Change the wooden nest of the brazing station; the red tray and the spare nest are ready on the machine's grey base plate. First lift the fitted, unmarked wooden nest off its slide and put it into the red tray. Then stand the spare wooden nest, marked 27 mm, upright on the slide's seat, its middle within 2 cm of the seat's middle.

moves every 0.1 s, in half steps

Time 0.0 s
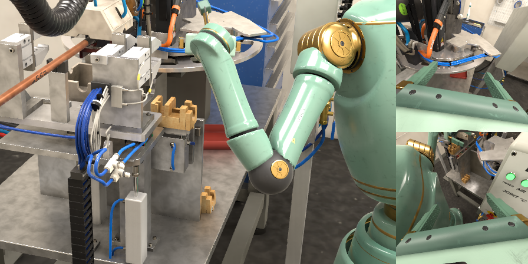C524 R614596676435564460444494582110e679608744 L511617636497530595600503502110e545658554

hold
R501498498
R501496498
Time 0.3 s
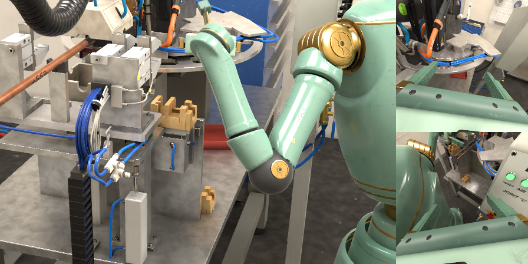C524 R614596676435564460444494583110e678608744 L511617636497530595600503502110e545658554

R501492498e511488497 Le507496498
R502488499e518482495
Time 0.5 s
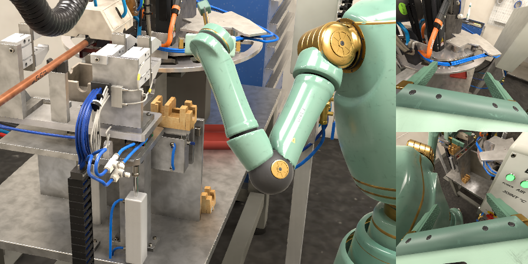C524 R613595676435565460444494582110e679607744 L511617636498530595600503502110e545657554

R502484499e516480494 Le514492496
R500482500e514480494 Le516490496
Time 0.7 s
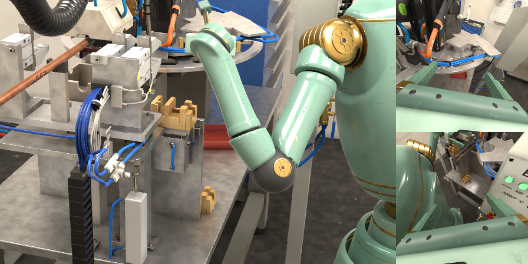C524 R614593676435564460444494582110e681605744 L511617636498530595600503502110e547656553

R500478500e515476492 L500502500e518488497
R502474499e515472492 Le520486496
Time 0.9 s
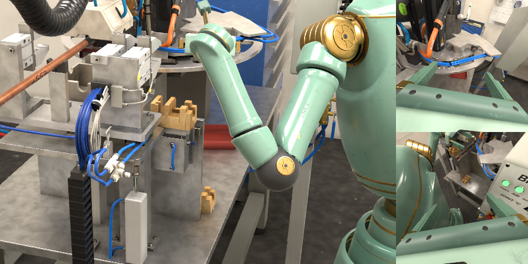C524 R614591676435565460444494582110e683602743 L511617636498530595600503502110e549655553

R502472499e516470490 Le521484494
R500468500e516466490 Le523480494
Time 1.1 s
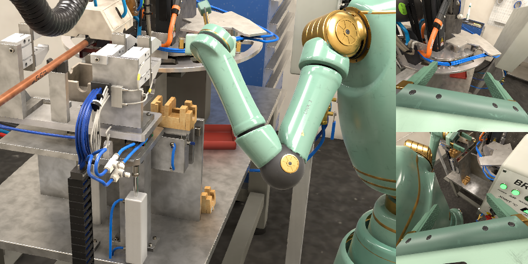C524 R614588676435564460444494582110e684599742 L511617636498530595600503501110e551653552

R500466500e516464488 L498500499e525478495
R502464499e518462489 Le525476495
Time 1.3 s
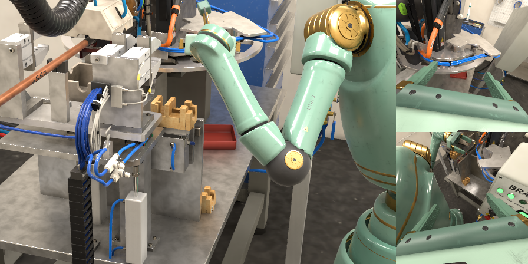C524 R614584676435565460444494582110e686595740 L511617636498530595600503501110e553651552

R502462499502500501500e516462488 Le527474493
R500462500e516460488 Le527472493
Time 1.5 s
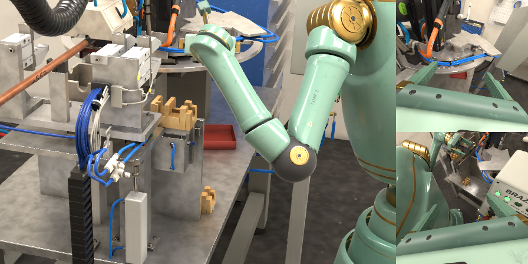C524 R614581676435565460444494582110e688590739 L511617636498530595600503501110e556648551

R500460500e516458488 Le526470495
R500456500e516456488 L501500498e526470495
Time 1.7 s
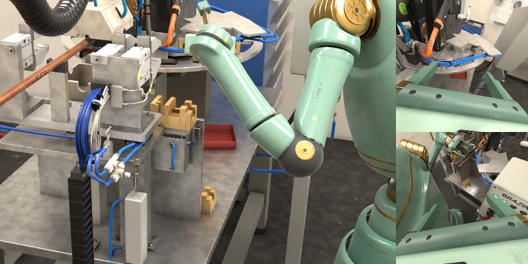C524 R614575676435565460444493582110e689585738 L511617636498530595600503501110e559645551

R500456500e514454488 Le526468495
R502456501e514456488 Le525468495
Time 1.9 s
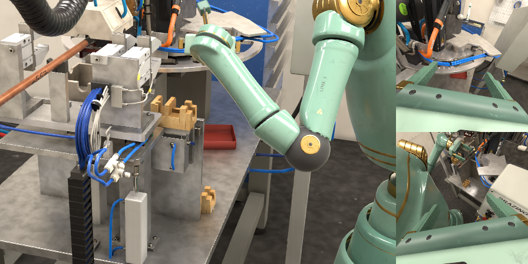C524 R614570676435565460444493582110e691580736 L511617636498530595600503501110e562641551

R502456501e514456489 Le524468497
R500456500e512454489 L499500498500498500500e522468496
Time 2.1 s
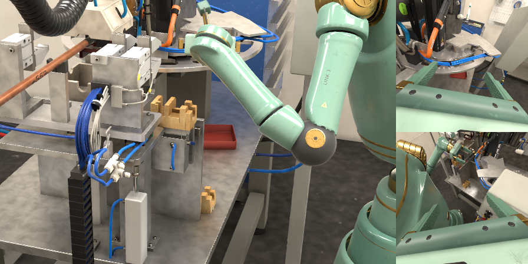C524 R614566676435565460444493582110e693575735 L511617636498530595600503501110e565637550

R500456500e509456490 Le520470497
R500456500e507456492 Le517470499
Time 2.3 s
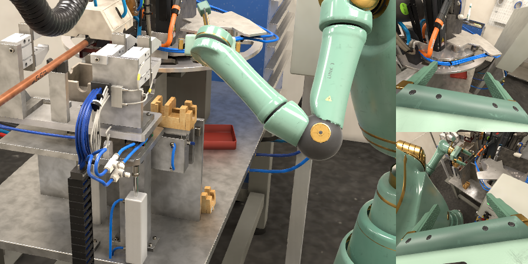C524 R614560676435565460443493582110e694570734 L511617636497530595600503502110e567634550

R500456500e509456490 Le515468498
R500460500e509460492 Le515468500
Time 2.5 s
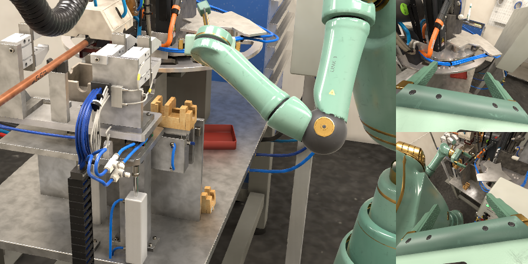C524 R614555676435565460444493582110e694565733 L511617636498530595600503502110e569631550

R500460500e509460492 Le515468500
R500460500e509460492 Le515468500
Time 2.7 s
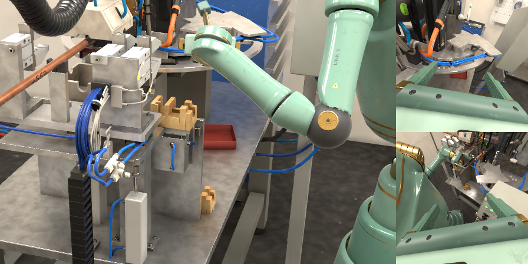C524 R614551676435565460443493582110e695561732 L511617636498530595600503502110e571627550

R500464500e509462492 Le514468502
R502466501e511462493 L498498499e512466502
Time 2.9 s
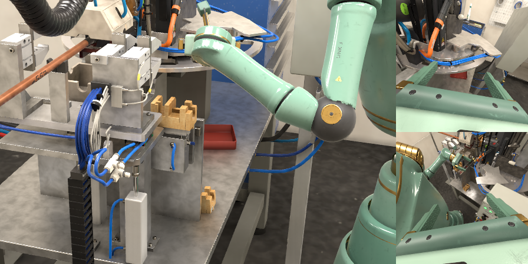C524 R614548676435565460444494582110e696556731 L511617636498530595600503501110e572624550

R502466501e511464493 Le512466502
R500470500e509466492 L501498498e511468503
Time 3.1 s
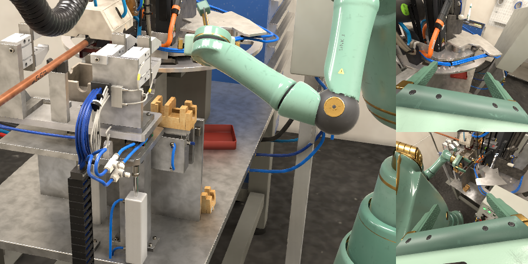C524 R614544676435565460444493582110e697552730 L511617636498530595600503501110e573620550

R500474500e508470494 Le510474503
R500476500e506474495 Le506480502
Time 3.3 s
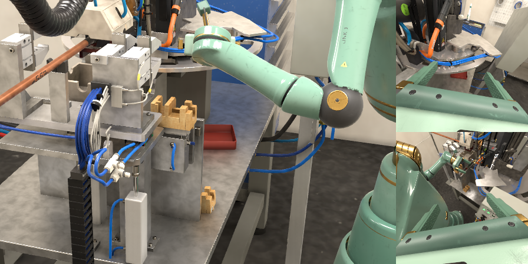C524 R614540676435565460444493582110e698549730 L511617636498530595600503501110e575617551

R500478500e503478497 L500498500e504482501
R500482500e503482497 Le504484501
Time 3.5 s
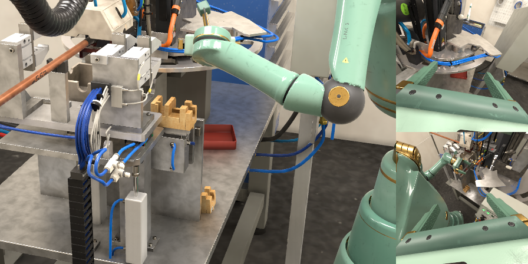C524 R614538676435565460444493582110e699546729 L511617636498530595600503501110e575615551

R500486500e502488499
R500490500e501488498
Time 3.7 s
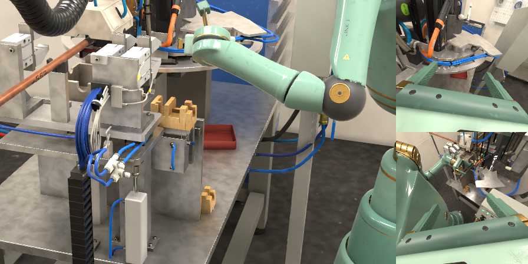C524 R614537676435565460444493582110e699545729 L511617636498530595600503501110e576614551

R500494500498500499500e502492499 L500498500
hold
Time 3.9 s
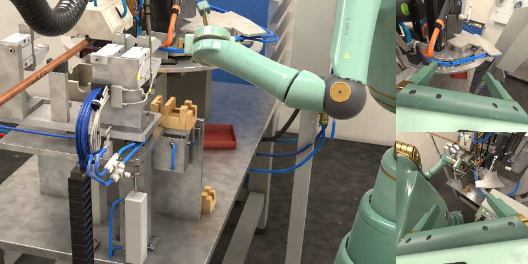C524 R614536676435564460444494582110e699544729 L511617636498530595600503501110e576613551

hold
Le498494491
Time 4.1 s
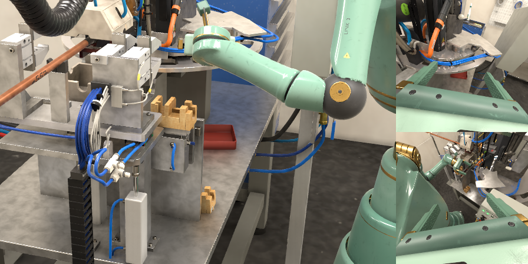C524 R614536676435564460444494582110e699544729 L511617636498530595600503501110e576613551

Le486476464
L500498500e470454439
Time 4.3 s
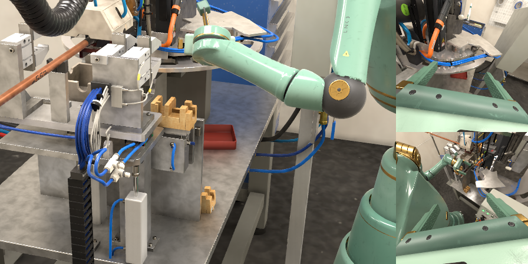C524 R614536676435564460444494582110e699544729 L511617636498530595600503501110e574611548

Le462442432
Le459436435
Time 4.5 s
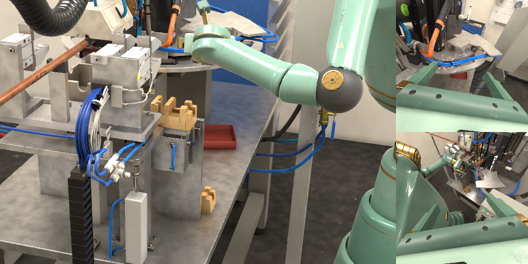C524 R614536676435564460444494582110e699544729 L511617636498530595600503501110e570604540

Le456434445
L500498500500498500500e456432453
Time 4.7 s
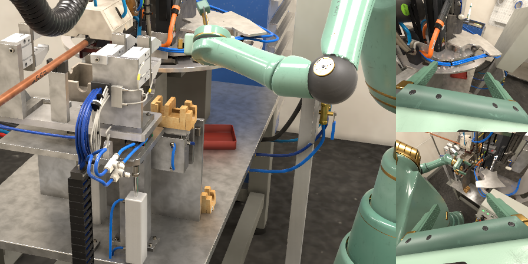C524 R614536676435564460444494582110e699544729 L511617636498530595600503501110e565597534

Le453432463
Le452434471
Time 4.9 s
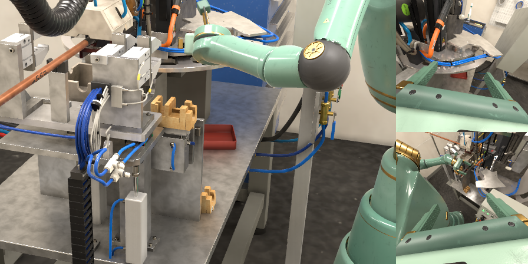C524 R614536676435564460444494582110e699544729 L511617636497530595600504502110e560589530

L500500500e454438480
L500502500e471462491
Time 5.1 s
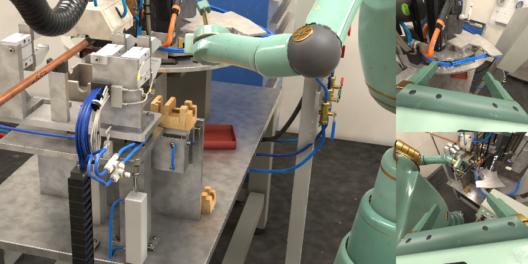C524 R614536676435564460444494582110e699544729 L511617636497530595600504502110e555582527

hold
hold
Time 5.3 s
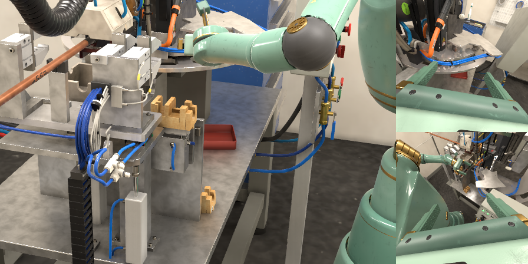C524 R614536676435564460444494582110e699544729 L511617636497530595600504502110e553581527

L502498499500498500472
L504504493506488500500
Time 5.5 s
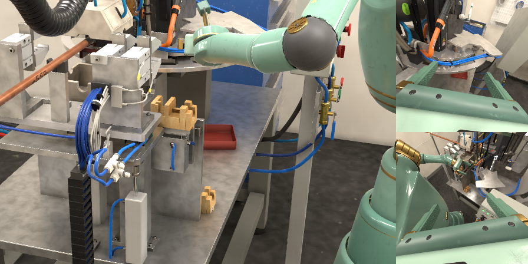C524 R614536676435564460444494582110e699544729 L511617636497530595600504502101e554581527

L507510485513478500500
L502512478513464500500
